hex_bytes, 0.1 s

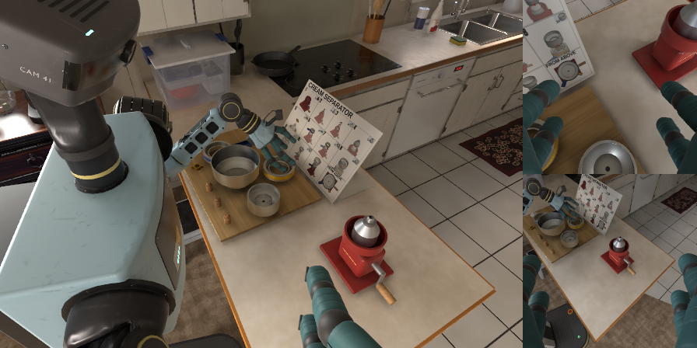R 98 203 72, 23 53 82, 97 -4 -25, 112, tips 19 -66 131, 19 66 131, -19 66 131, -19 -66 131. L 77 602 720, 73 68 -7, -10 0 -99, 84, tips 19 50 131, 19 -50 131, -19 -52 131, -19 52 131. Base. Camera 864, 0 69 72, 100 0 0

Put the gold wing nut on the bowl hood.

80080080080080080000080080080080080080080080080080080080074F7427568528077B43F9800800800800800800800800800800800800800800800
